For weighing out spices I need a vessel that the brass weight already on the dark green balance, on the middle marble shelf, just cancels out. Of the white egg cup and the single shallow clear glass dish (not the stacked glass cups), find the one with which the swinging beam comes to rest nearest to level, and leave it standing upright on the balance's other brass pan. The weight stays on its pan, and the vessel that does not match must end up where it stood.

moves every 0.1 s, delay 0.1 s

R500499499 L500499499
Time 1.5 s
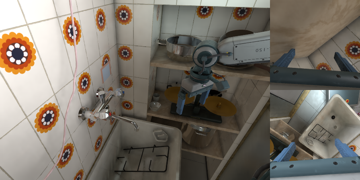C535 R557596359500600500412500452110e630513314 L372648226419554523444440443110e411607124 E471535

E490497
E464491
E430483
E400476
E386472
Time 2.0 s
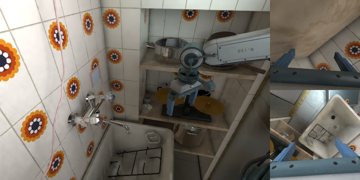C533 R542597364500600500418500443110e620513328 L373649211417554514450440438110e422607114 E465534

E393473
E420480
hold
hold
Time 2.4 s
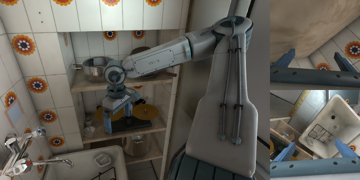C527 R481599367500600500450500413110e567516367 L393651157419554477482440423110e479610090 E440527

hold
hold
hold
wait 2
E505501
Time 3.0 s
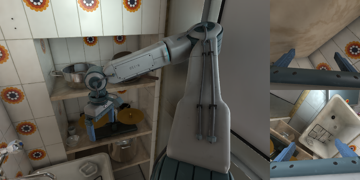C526 R471600365500600500456500410110e556516371 L398652149421554471487440421110e489610089 E436526

E521506
E546513
E576521
E605528
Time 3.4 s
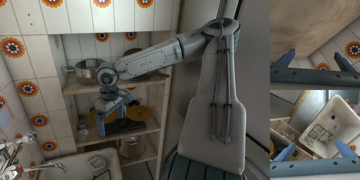C528 R485599368500600500447500415110e571515365 L391651160418554479479440423110e475610091 E442528

E631535
E651541
E667546
E676549
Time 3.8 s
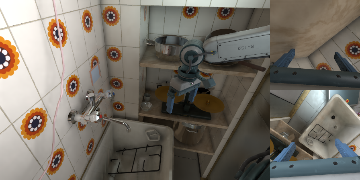C536 R559596359500600500411500454110e631512313 L372648228419554524443440444110e409606125 E472536

E679549
E674548
E663545
E646540
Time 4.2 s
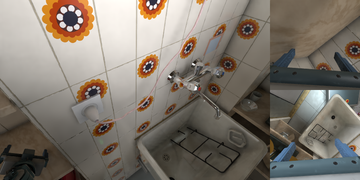C548 R631592290500600500403500525110e654508207 L405644318456554572420440497110e363602218 E515548

E623534
E596526
E565517
hold
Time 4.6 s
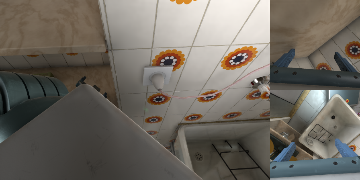C556 R643590221500600500428500569110e623506138 L460642357497554584429440536110e374600290 E544556

hold
hold
hold
hold
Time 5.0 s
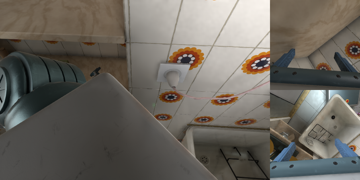C557 R642589210500600500434500575110e614506129 L471641361504554584433440542110e380600301 E549557

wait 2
E495499
E479494
E452486
E421476
E390467
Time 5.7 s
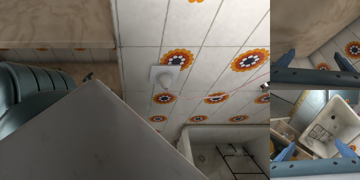C555 R644590224500600500427500568110e624506140 L458642356495554584428440535110e373600287 E543555

E364459
E345453
E333449
E330448
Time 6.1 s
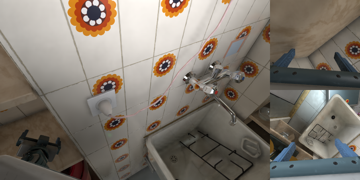C546 R628593297500600500402500519110e655509216 L400645312452554569421440492110e365603209 E511546

E335450
E348454
E369460
E397469
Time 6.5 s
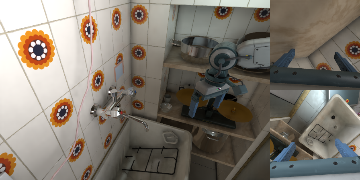C534 R559597358500600500412500453110e631513313 L372649227419554524443440444110e409607125 E472534

E429479
hold
hold
hold
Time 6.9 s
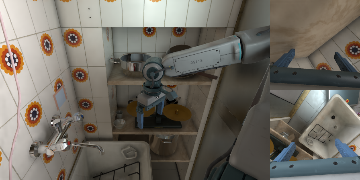C529 R517599368500600500430500429110e600515346 L378651187416554498462440430110e444609101 E455529

hold
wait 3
R496498507503503502494 L503497497500499504500
R490498515505506504483 L505495494500498508500
R484497526508511507500 L510493490500497513500
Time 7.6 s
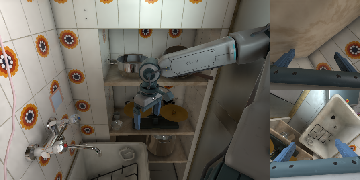C528 R515599369500600500430500429110e599515348 L379651186416554497464439429110e447610100 E454529

R481497533510514509472 L515490487499496515500
R479496539512516511500 L521489485497494516500
R478496541513517512461 L527488484495493515500
R478495542513517512500 L533488483494491513500
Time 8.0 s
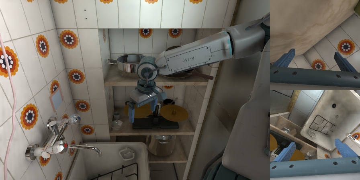C528 R510598379492599510421500439110e594510348 L383648183409541493476434429110e466614103 E454529

R478495542513518513460 L537489482492490511500
R478495542512518513479 L539491481491489508500
R479495542512518513487 L540493481491489505500
R479495542513517513500 L539495480491488502500
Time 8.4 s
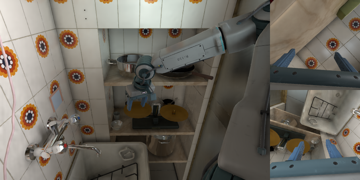C528 R503598392483595526411496455060e588505349 L394645177406528481492427432110e496617114 E454529

R479494542513517513489 L538498479491487499500
R479494541513517513500 L535501478491487496500
R479494541512518513490 L533504476491487494500
R479493541513518513500 L530506476491488492500
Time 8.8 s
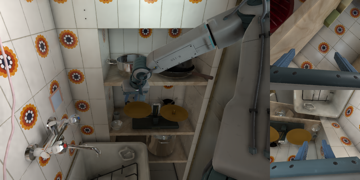C528 R496596406477587543405489472038e579500350 L406644171409524465501420440110e519613128 E454529

R479493541513518513500 L528508476492488490500
R480493541513517513500 L526510478493489489500
R481493540512517513500 L524511480494489489500
R482494538512516513500 L522511482495490489500
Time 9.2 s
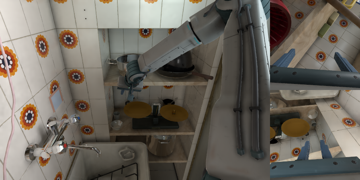C528 R490595419476577559403478489028e565496353 L415646164418529451501415448110e529609135 E454529

R484494535511515512500 L519510485496491490500
R486494529510513510500 L515509487497493491500
R489494523508510508500 L512508490498495492500
R493495514505507505500 L508506493
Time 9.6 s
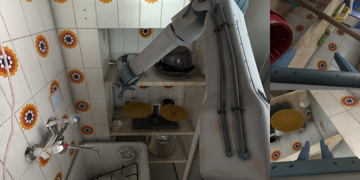C528 R485594431477566571406466502028e552495355 L422650159426535442496412452110e532607137 E454529

L505503496500498497500
hold
R500498499
hold
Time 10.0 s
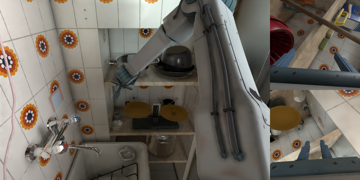C528 R483593435479562575408462506028e547495355 L424651157430538440493412453110e532607138 E454529

hold
hold
hold
R500497497 L499500498
R500496497 L499500497
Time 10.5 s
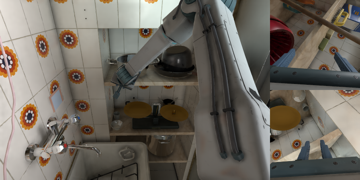C528 R483593435479562575408462506028e547495355 L424651157430538440493412453110e532607138 E454529

hold
hold
hold
L500499499
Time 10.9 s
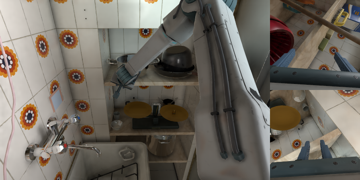C528 R483592435479562575408462506028e547495355 L424651157430538440493412453110e531607137 E454529

hold
L502499498500499500500
L506500493499496499500
L512501487498492498500
L520501480497487496500
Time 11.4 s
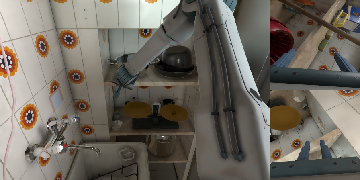C528 R483593435479562575408462506028e547495355 L425651156431538438494412453110e532607137 E454529

L527501475496482495500
L533500473496479494500
L537499473495477493500
L540498474495477492500
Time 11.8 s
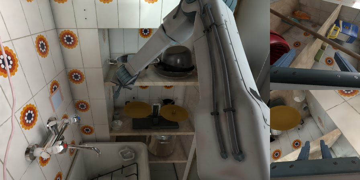C528 R483593435479562575408462506028e547495355 L433651149446538425497410456110e532607137 E454529

L541497477494477492500
L539496480494479492500
L536495485495481493500
L529495489496485494500
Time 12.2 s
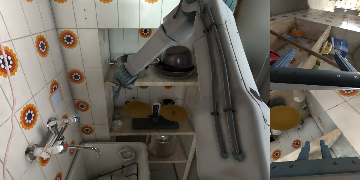C528 R483593435479562575408462506028e547495355 L446651142469537412500408461110e532606137 E454529

L521496492497489496500
L512498495498493498500
hold
R500498498
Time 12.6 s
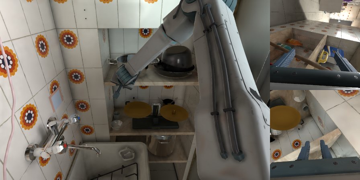C528 R483593435479562575408462506028e547495355 L452649140481535408500407465110e532606137 E454529

hold
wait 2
R500501498 L500502499
R500504498e500507500 L500506499e500506500
R500510498e500512500 L500511499e500511500
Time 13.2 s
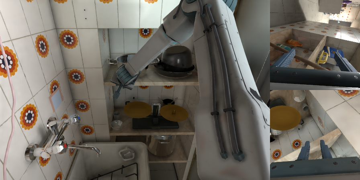C528 R483593435479562575408462506028e547495355 L453650140482535408500406465110e531607137 E454529

R500515499e501518499 L500516499e500517499
R500519499e501522500 L500521499e500522499
R500524499e500526500 L500526498e500525499
R500528498e499529501 L500530498e499528499
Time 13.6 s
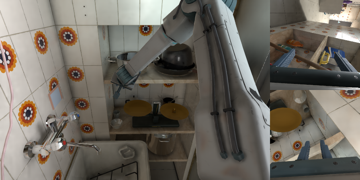C528 R483593435479562575408462506028e547495355 L453650140482535408500406465110e531607137 E454529

R500531498e498531502 L500533499e498530499
R500531498e498530502 L500533499e498530499
R500529499e499529501 L500530499e499529500
R500527499e500528500 L500528499e500528500
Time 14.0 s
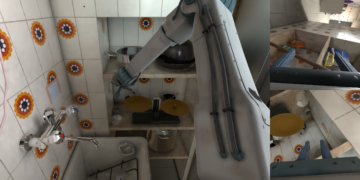C528 R483594435479562575408462506028e547496356 L453651140482535408500406465110e531607137 E454529

R500526499e500528500 L500527499e500528500
R500526498e500528500 L500528499e500528500
R500525498e500528500 L500527499e500528500
R500526498e500528500 L500528499e500528499
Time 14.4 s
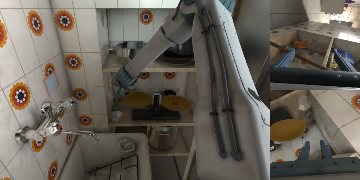C528 R483594435479562575408462506028e546496356 L453651140482535408500406465110e531608137 E454529

R500525499e500528500 L500527499e500528499
R500525499e500528500 L500527499e500528500
R500526499e500528500 L500528499e500528499
R500526498e500528500 L500528499e500528500
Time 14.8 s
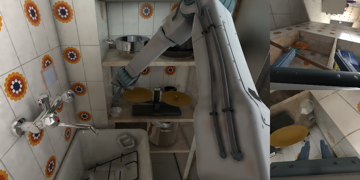C528 R483594435479562575408462506028e546496356 L453651140482535408500406465110e531608137 E454529

R500526498e500528500 L500528499e500528500
R500525498e500528500 L500527499e500528500
R500526499e500528500 L500528499e500528499
R500526499e500528500 L500527499e500528499
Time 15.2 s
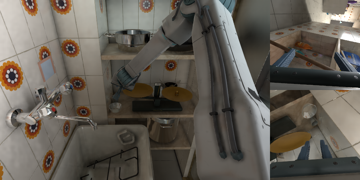C528 R483594435479562575408462506028e547496356 L453651140482535408500406465110e531608137 E454529

R500525499e500528500 L500527499e500528499
R500526499e500528500 L500528499e500528500
R500525498e500527500 L500527499e500528500
R500526498e499528500 L500528499e500528500
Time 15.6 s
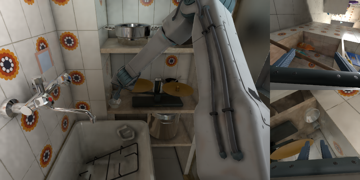C528 R483594435479562575408462506028e547496356 L453651140482535408500406465110e531608137 E454529

R500526498e499528500 L500528499e500528500
R500526499e499528500 L500528499e500528500
R500526499e500528500 L500528499e500528500
R500525499e500528500 L500526499e500528500
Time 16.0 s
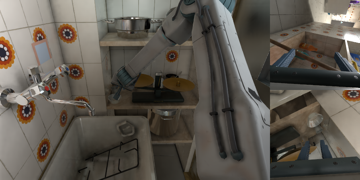C528 R483594435479562575408462506028e546496356 L453651140482535408500406465110e531608137 E454529

R500525499e500528500 L500527499e500528500
R500526499e500528500 L500527499e500528500
R500526499e499528500 L500528499e500528500
R500526499e499528500 L500528499e500528500
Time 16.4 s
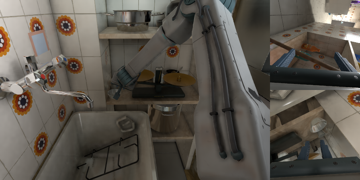C528 R483594435479562575408462506028e547496356 L453651140482535408500406465110e531607137 E454529

R500526499e500528500 L500527499e500528500
R500523498e501527499 L500525499e501527500
R500520498e502525498 L500522499e502526500
R500515498e502520498 L500517499e502521501
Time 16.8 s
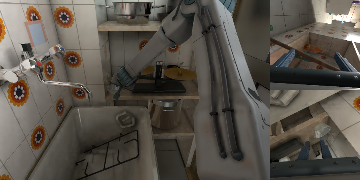C528 R483594435479562575408462506028e547496356 L453651140482535408500406465110e531607137 E454529

R500510499e501514499 L500512499e501515501
hold
hold
hold
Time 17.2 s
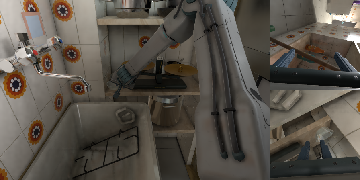C528 R483593435479562575408462506028e547495355 L453649140482535408500406465110e531607137 E454529

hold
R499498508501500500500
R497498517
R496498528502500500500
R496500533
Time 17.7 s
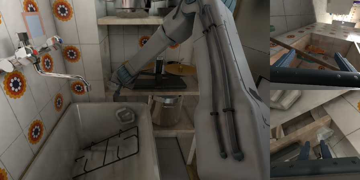C528 R483593437479562576408462506028e546496356 L453649140482535408501406465110e531607137 E454529

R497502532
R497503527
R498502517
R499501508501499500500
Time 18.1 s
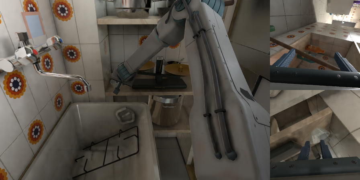C528 R482593447479561576408462506028e542499358 L453649139482535408500406465110e531607137 E454529

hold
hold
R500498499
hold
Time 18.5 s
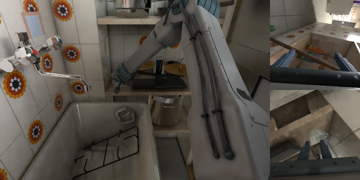C528 R481594450478561577408461504028e541500359 L453649140482535408500406465110e531607137 E454529

hold
R502498501503502500503
R504498504505504500500
R507498508509505500500
R508498512510506500500
